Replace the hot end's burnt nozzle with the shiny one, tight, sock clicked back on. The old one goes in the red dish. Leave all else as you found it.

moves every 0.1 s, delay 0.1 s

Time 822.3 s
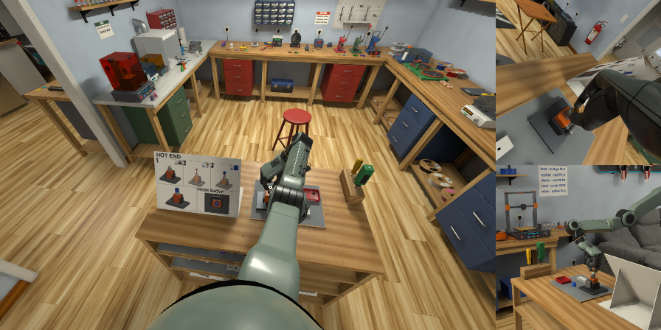C546 R524682392503600500403502474002t520541648i522571650m508552588r487549578e526618324

Rm500500496r500500496
Ri502489496m500500496r500500497
R500500500500505500500m500500496r500500497
R500500500500514500500m500500496r500501497
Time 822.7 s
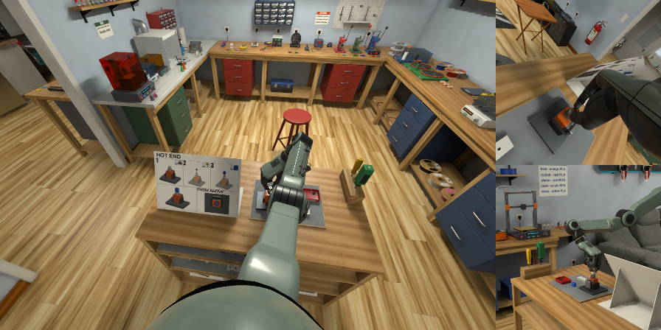C546 R524682392503600500403502477001t520541648i522570650m508552583r487549573e526620323

R500500500501522500500m500500496r500501497
R500500500501527500500
R500500500500530500500m500500496r500501497
R500500500500533500500
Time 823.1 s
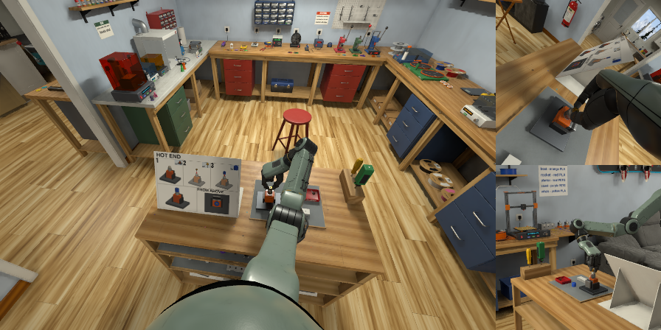C546 R524682392503600499401503517001t519541648i522570650m508552579r487550570e525635312

R500500500500536500500
R501500500500539500500t503511497m500502498r500501498
R500500500501540500500
R500500500501540500500
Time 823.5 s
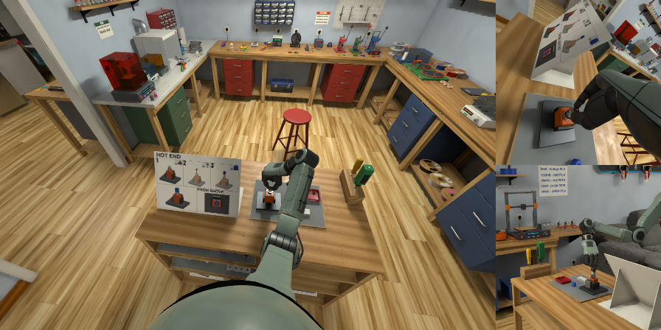C546 R525682392502600498428503569002t519541648i522570650m508554576r487551567e520649298

R500500500500539500500
R500500499500539500500
R500500499501538500500
R500500499501537499500
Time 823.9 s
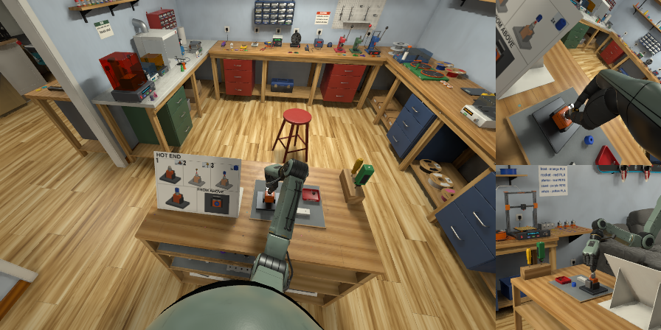C546 R526682392500600497480503598002t519542648i522570650m508554576r487551567e512658287

R500500499500536499500
R500500500499536500500t504511497
R499501500499536500500
R499500500500535499500
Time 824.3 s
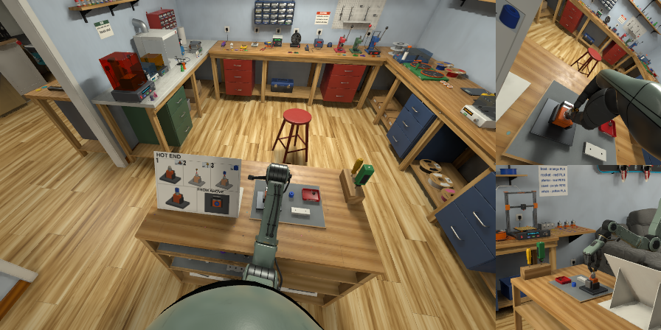C546 R526682392498600498535503594002t519542648i522570650m508554576r487551567e505660284

R499500500500536499500
R499501500499537499500
R499500500499533499500
R499500500499526499500
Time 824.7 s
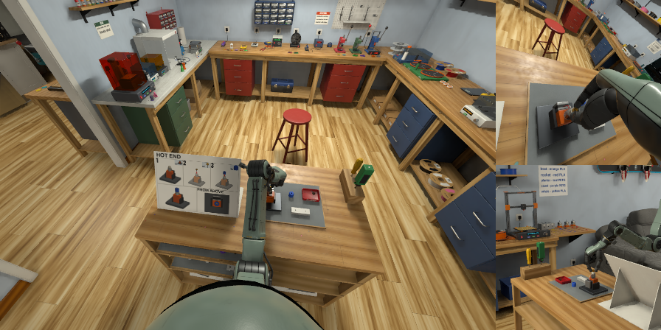C546 R526682391497600500578502562002t519542648i522570650m508554576r487551567e500658288

R500500500499516500500
R500500500499506500500
hold
hold
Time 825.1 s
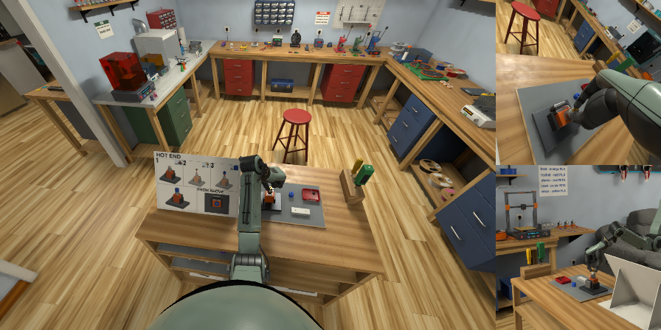C546 R526682391498600500587502550002t519541648i522570650m508554576r487551567e499657291

R499500500499500500500t503508498i501493498
Rt501502499i500498499
Rt500499500i500501500
hold
Rt500499500
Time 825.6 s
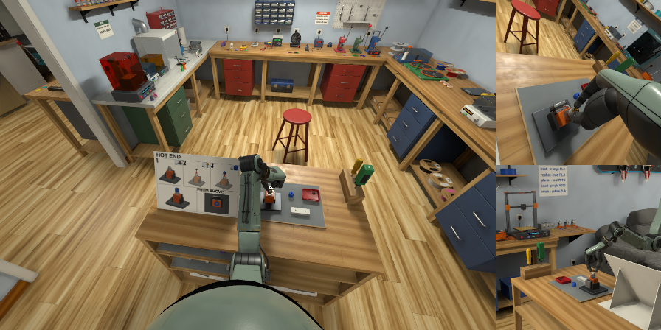C546 R526682391498600499587503550005t519540648i522572650m508554576r487551567e499657292

Rt500499500i500501500
Rt500496500i499503500
Rt500493500i498508500m500500502r500499504
Rt500492500i498509500m500498508r500499506
Rt500494500m500496508r500499506
Rm500500506r500499507
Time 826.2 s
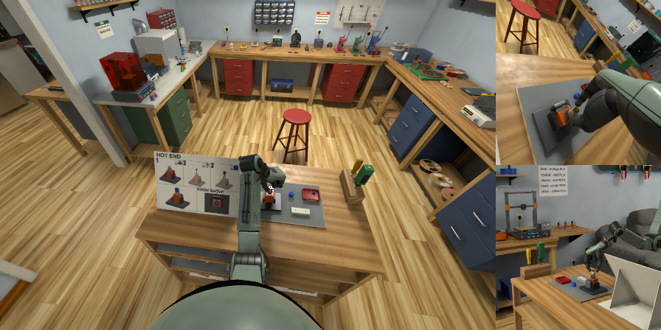C546 R526682391498600499587503550015t519533648i520580650m508553580r487550572e499657292

Rm500501505r500499506
R500500500500497500500m500502504r500499505
R500500500500487500500m500500503r500499503
R500500500500477500500m500500503
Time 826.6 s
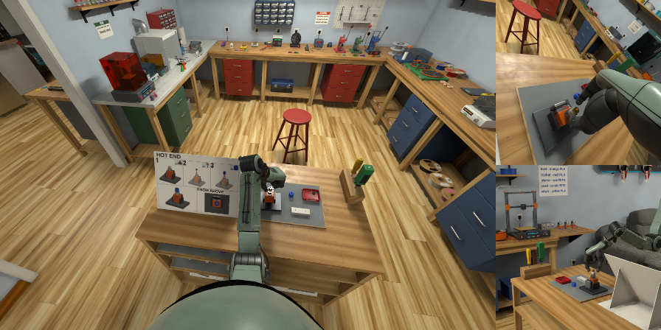C546 R526682391498600498584503554018t519531648i520582650m508553587r487549579e499657290

R501500500500470500500
R501500499501466500500m500500502
R500500500501465501500
R500500500500465501500
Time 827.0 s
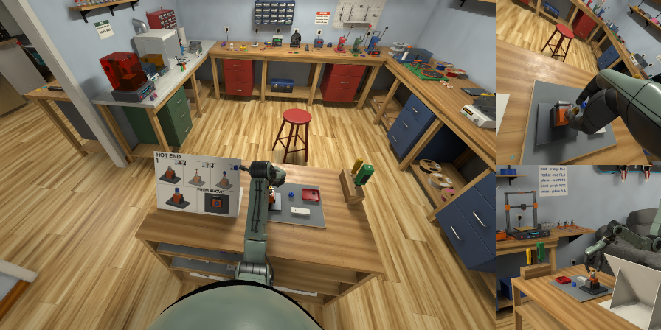C546 R525683392499600497550503587018t519531648i520582650m508552589r487548580e504660284

R501499501500465500500
R501499501501464501500
R501499500501464501500
R501500500500464501500
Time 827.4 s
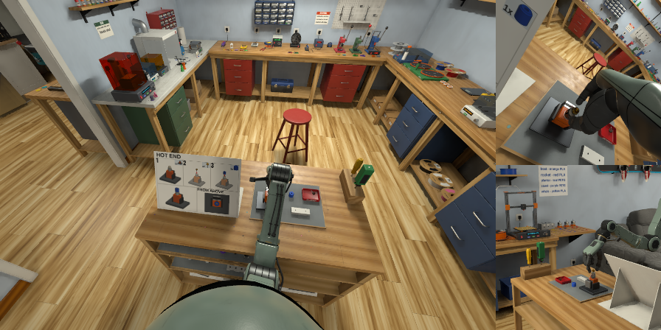C546 R526683392501600497498503600018t519531648i520582650m508552589r487548580e510659285

R500500500500463501500
R500500500500462501500
R500499501500461501500
R500499501499460501500
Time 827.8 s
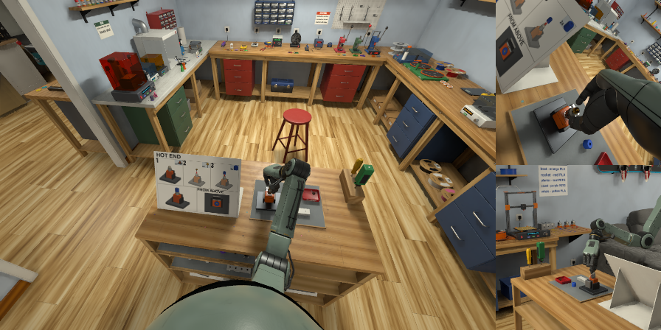C546 R525683392502600498443503582018t519531648i520582650m508552589r487548580e518652294

R501499500499461501500
R500499500500461501500
R499499500500463500500
R499499500499467500500
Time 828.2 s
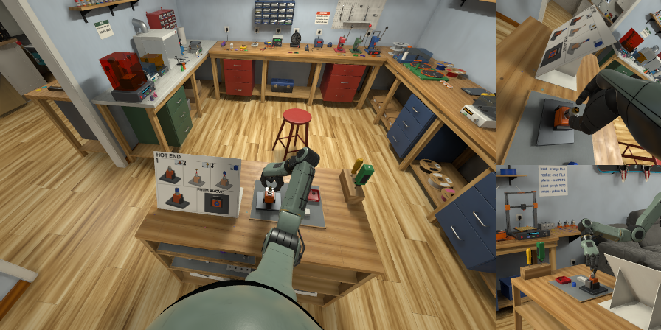C546 R525683392503600500407502535018t519531648i520582650m508552589r487548580e524639308

R500499500499469500500
R500499501500470500500t500502500i500497500
R500499501500473500500i500498500
R499499500499479500500t501500500i500499500
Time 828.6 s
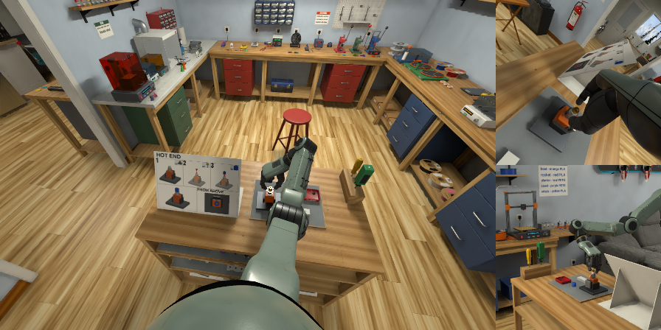C546 R524683392502600501401502488017t519532648i520581650m508552589r487548580e526623321

R499499500500489500500t500499500
R500499499t501504499i501495499m500500499r500500499
Rt500499500i500499500m500500501r500500501
Rt500500501r500500501
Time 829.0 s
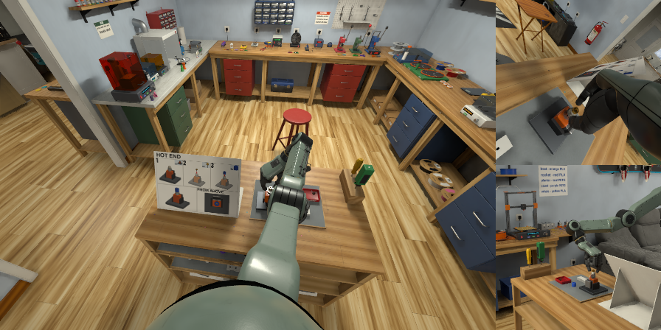C546 R524683392502600501403502474014t520533648i521579650m508552589r487548579e526619324

Rt500498501r500500501
Rt500503500i500497500
Rt500506500i500495500
hold
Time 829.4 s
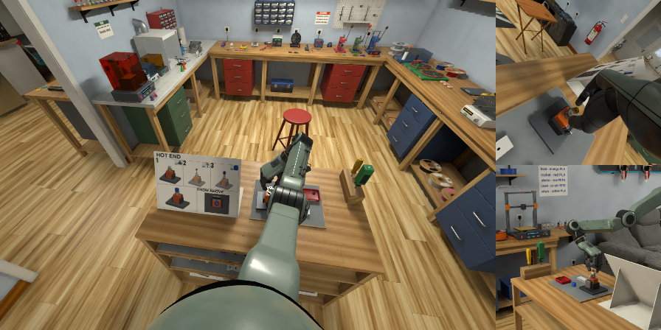C546 R524683392502600501403502474014t520533649i520579650m508552590r487548580e526619323

Rt500505500i501495500
Rt500505500i501495500
Rt500502499i500498499m500500499
Rt501507498i501494498m500500498r500500498
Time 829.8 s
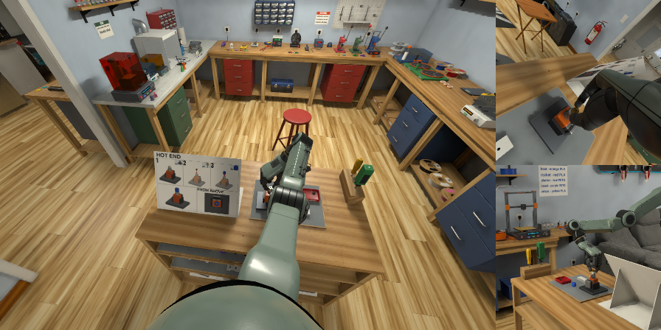C546 R524683392502600501403502474004t520539649i521572650m508552590r487548580e526619324

Rt501511497i502490497m500499496r500500496
Rt501512497i502489497
Rm500500496r500500496
Rt501511497m500500496r500500497
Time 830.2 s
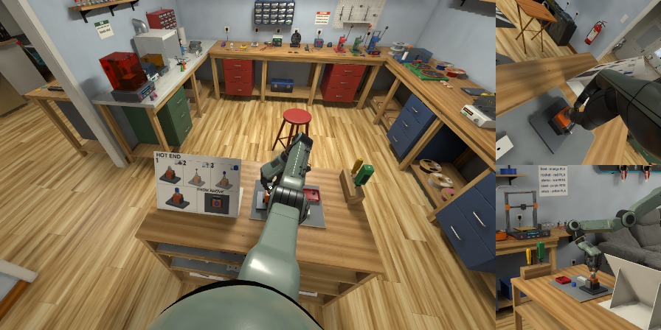C546 R524683392502600501403502474001t520541648i522570649m508552586r487548576e526619324

Rm500500496r500500497
Rm500500496r500500497
hold
Rm500500496r500501497
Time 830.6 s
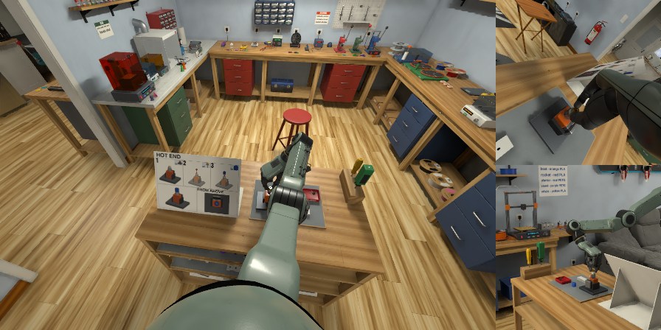C546 R524683392502600501403502474001t520541648i522570649m508552581r487548572e526619324

hold
R500499500500503500500m500500497r500501497
R500499500500510500500
R500500500500518500500m500501498r500501498
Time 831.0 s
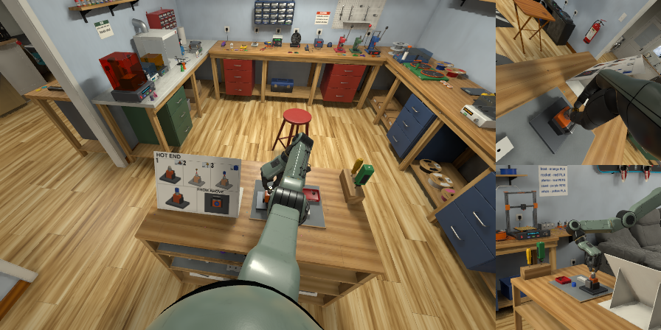C546 R524682392502600501402502481001t520541648i522570649m508552578r487550569e526622321

R500500500500525500500
R500500500500529500500
R500500500500532500500m500501499r500502499
R500500500500534500500
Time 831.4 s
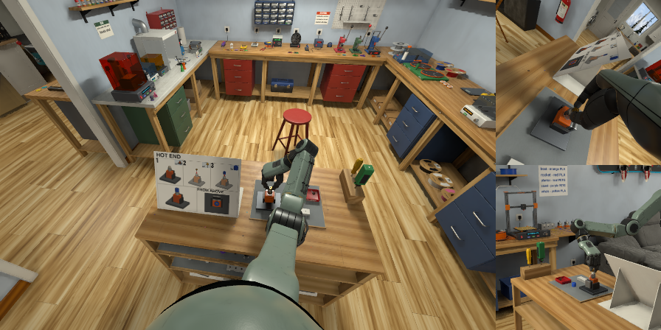C546 R525683392503600499403503524002t520541648i522570649m508553576r487551568e525637310

R500500499500535500500
R500500499500537500500
R500500500501537500500
R500500500501537500500
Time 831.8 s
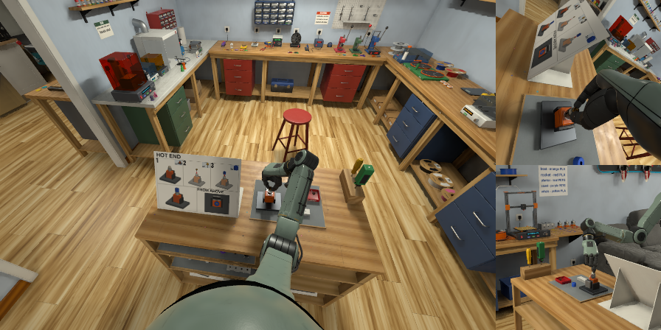C546 R525682392502600498431503573002t520541648i522570649m508554576r487552567e520650297

R500500499500537500500
R500500500500537500500
R500500500500532499500
R500500499500524499500
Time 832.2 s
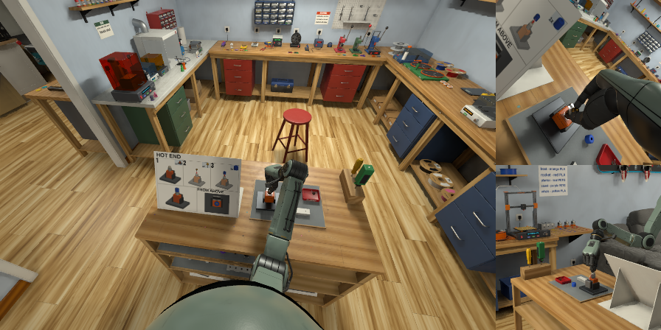C546 R526682392500600497479503598002t520542648i522570649m508554576r487552567e512658287

R500500500500513500500
R500500500500504500500
hold
R500500500500500499500
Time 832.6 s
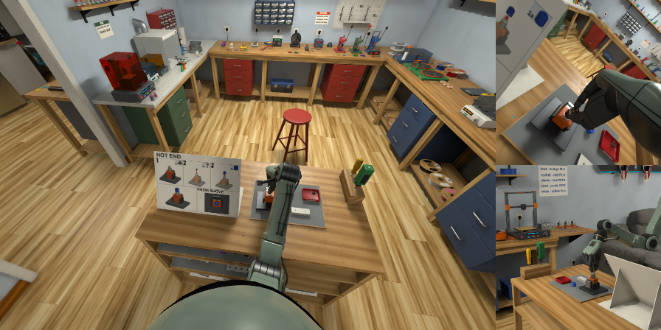C546 R525683392500600497491503600002t519542648i522570649m508554576r487552567e511659285

hold
Rt503511497
R500500500500506500500
R500500500500515500500
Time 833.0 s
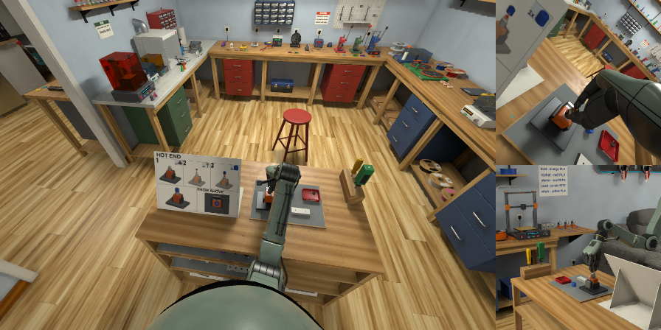C546 R525683392500600497495503600002t520542648i522570649m508554576r487552567e510659285

R500500499500524500500
R499500499500531500500
R500500500500532500500
R500500500500527500500
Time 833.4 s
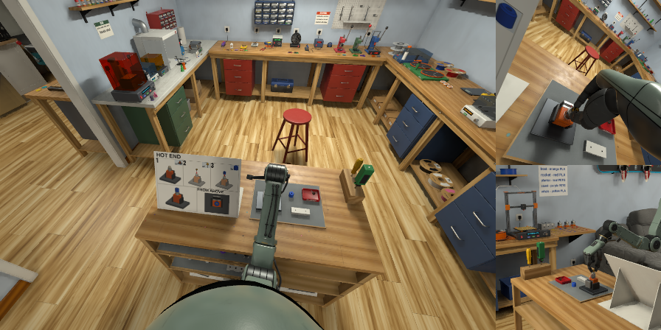C546 R526683392498600498537503593002t520542648i522571649m508554576r487552567e505661284

R499499500500519499500
R499499500500509499500
hold
hold
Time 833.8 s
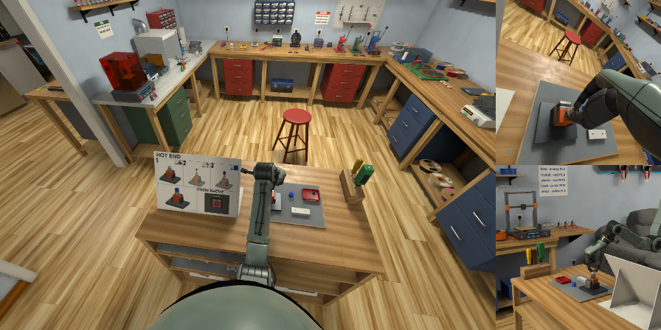C546 R526682392498600498553502585002t520542648i522571649m508554576r487552567e503660284

R500500500
R500500500499501500500
R500500500499505500500
R500500500500511500500
R500500499500519500500
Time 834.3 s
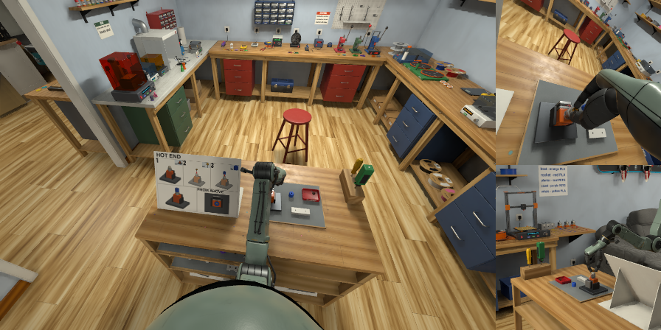C546 R526683392498600498558503582002t520542648i522570649m508554576r487552567e502660285

R500500500500525500500
R499500500500524500500
R499500500500518499500
R500500500499510499500
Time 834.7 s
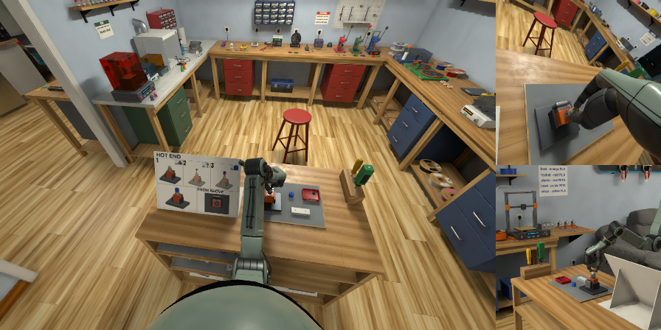C546 R526683391497600499582503558002t520542648i522571649m508554576r487552567e499658290

hold
hold
Rt502509497i501491497
Rt500504499i500496499
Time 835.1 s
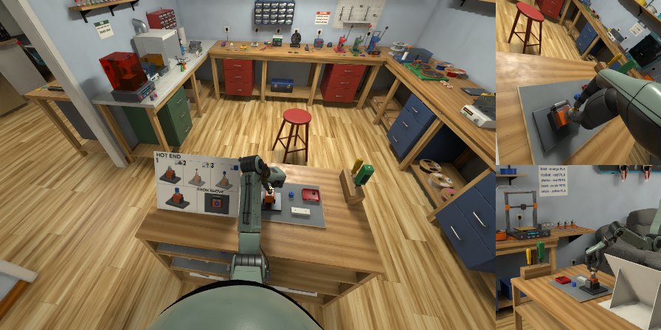C546 R526683391498600499585502553002t520542648i522571649m508554576r487552567e499657291

Rt500499500i500501500
hold
Rt500499500i500501500
Ri500501500
Rt501498500i500502500
Rt500493500i499507500m500500502r500499502
Rt500490500i499509500m500499506r500497507
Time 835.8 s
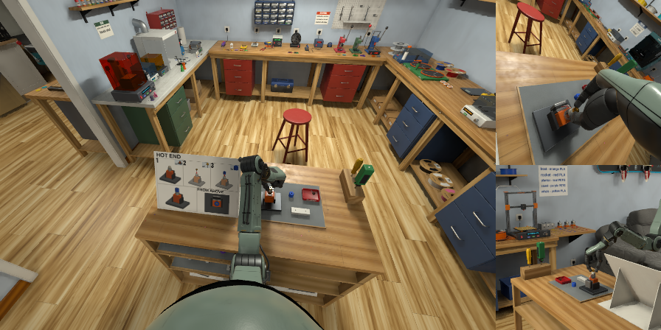C546 R526683391498600498585502553006t521539649i522574650m508554576r487552567e499657291

Rt499492500m500497507r500497508
Rt499496500i499503500m500498509r500498508
Rm499500507r500499506
Ri499500500m500500503
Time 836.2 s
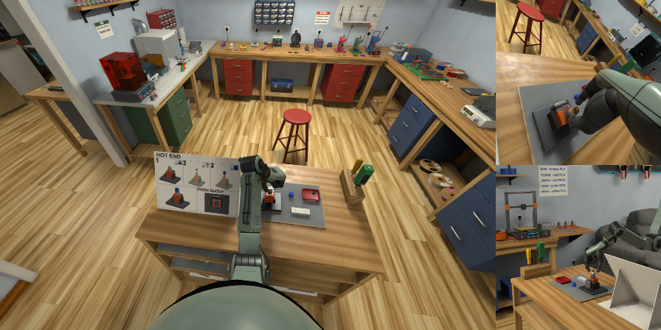C546 R526683391498600499585502553017t520530649i521582650m508551585r487549576e499657291

R500500500500493500500m500500503
R500500500500483500500m500501503r500500501
R500500499500473501500m500501502
R501499499500467501500m500501501
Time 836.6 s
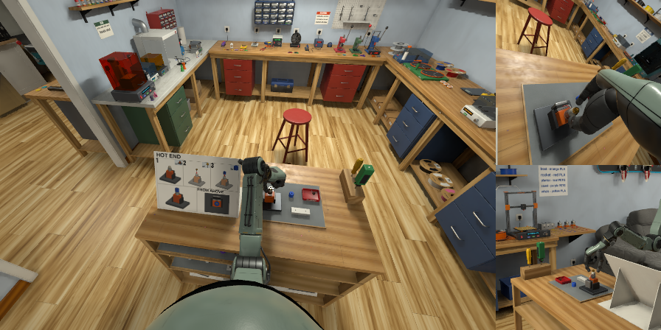C546 R526683391498600498574503568018t519530649i520582650m508552589r487548579e501659287

R501499500501464500500m500500501
R500500501501464500500
R500500500500465501500
R500499500500465501500
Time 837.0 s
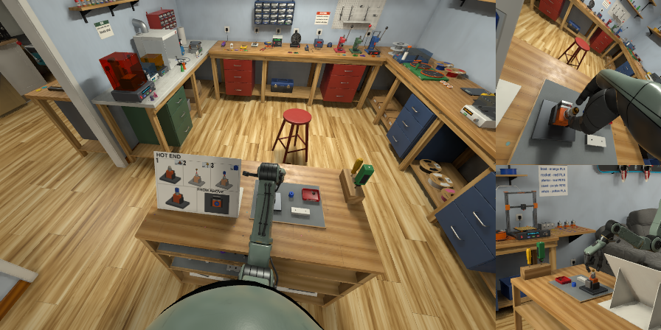C546 R525683392500600497528503596018t519530649i520582650m508552590r487548579e507660284

R501500501501465501500
R501500500500464501500
R500500500500463501500
R500499501500464501500t500502500
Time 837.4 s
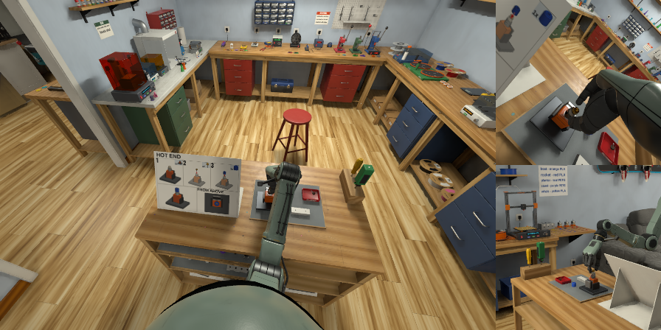C546 R525682392502600497473503596018t519530649i520582650m508552590r487548579e514657289

R500499501500470501500t500501500
R500499500500477501500t500505499i500496499m500500499r500500499
R500500499500487501500t500501500i500500501m500501500r500500501
Rt500499500i500500501
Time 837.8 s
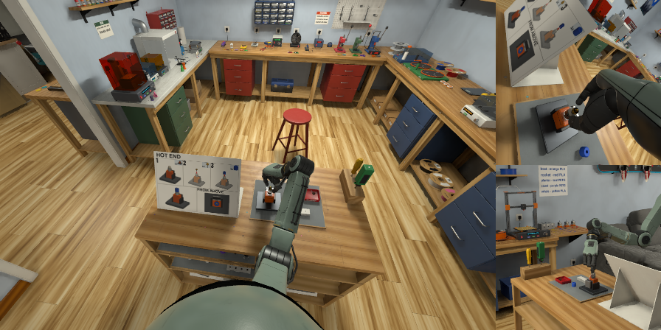C546 R525682392502600498437502577015t520533648i520580649m508552589r487548579e519652295

Rt500503500i500497500m500500499r500500499
Rt500500501i500497499m499500500r499500500
Rt500502500i500495499r500500499
Ri500499500r500500501
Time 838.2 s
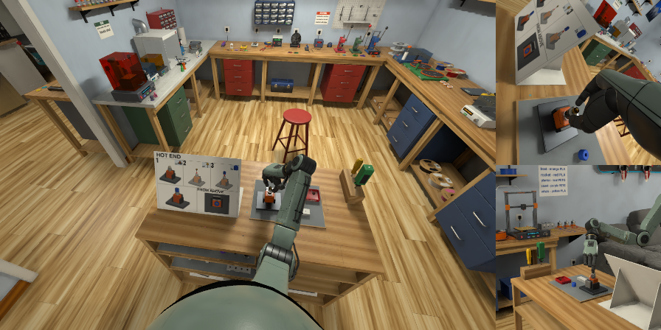C546 R525682392502600498436502577013t520534649i521578650m508552589r486548579e519652295

Rt500504500i500497501
Rt500504500i500497500
Rt500504500i501495500
Rt500505500i501495500
Rt500502500i500498500
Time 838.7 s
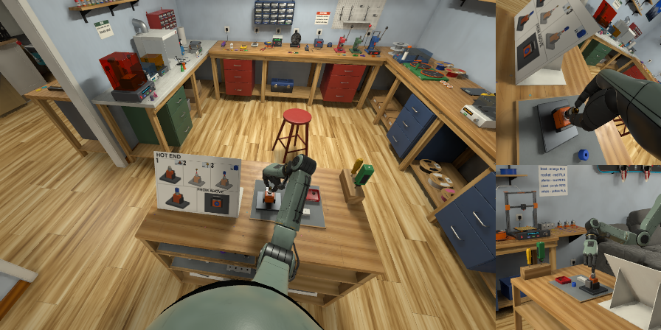C546 R525682392501600498436502577007t520538649i521574650m507552589r487548580e519652295

Rt500507498i500494498m500500498r500500498
Rt500502500i500498500m500500501r500500499
Rt500503499i501496499m501500500
Rt500507498i501492498m500500498r500500498
Rt501512496i502487496m500500496r500500496
Ri502488496
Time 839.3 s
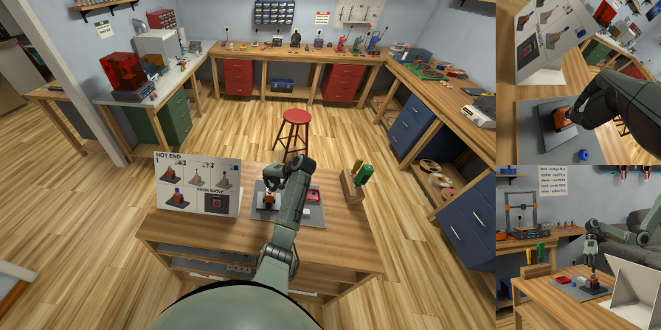C546 R525682392501600498436502577001t520541648i521570650m508553587r487548577e519652295

Rm500500496r500500497
Rt501512497m500500496r500500497
R500499500500501500500r500500497
R500499500499507500500m500500496r500501497
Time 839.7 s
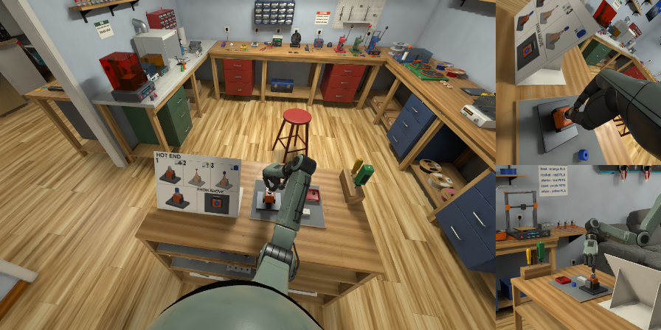C546 R525682392501600498436502577001t520542648i522570650m508553582r487548573e519652295

R500500500500515500500r500501497
R500500500500524500500t502510497i501490497m500500496r500501497
R500500499500529500500t502509497i501491497m500500497r500501497
R500500500500525499500i501492498m500500497r500501498
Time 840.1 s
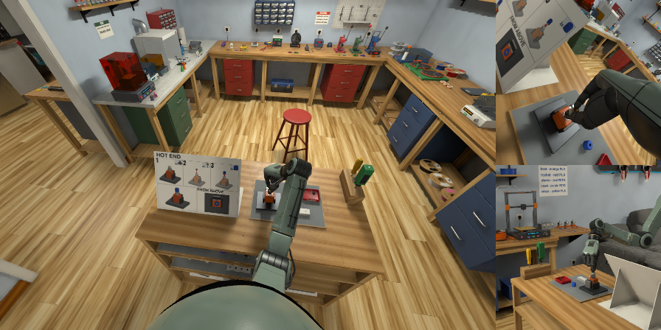C546 R525682392500600497465503594001t519542648i522570650m508553578r487550569e514656289

R500500500500519499500t502507498i501492498m500501498r500502498
R500500500500510500500m500501498
hold
Ri501493498
